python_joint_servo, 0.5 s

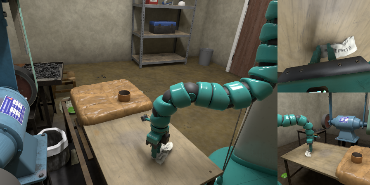R joints 72 0 -9 23 -19 -31 28, 286 -494 18, 0 0 -100, -98 18 0, 21. Torso joints 548. Camera 852 -350 598, -82 -35 -46, -41 91 5
arm.servo_j([1.256, 0.005, -0.165, 0.404, -0.333, -0.542, 0.482])
arm.gripper.move(0.021)
torso.move(0.548)

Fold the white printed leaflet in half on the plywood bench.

arm.servo_j([1.247, 0.000, -0.166, 0.413, -0.333, -0.548, 0.479])
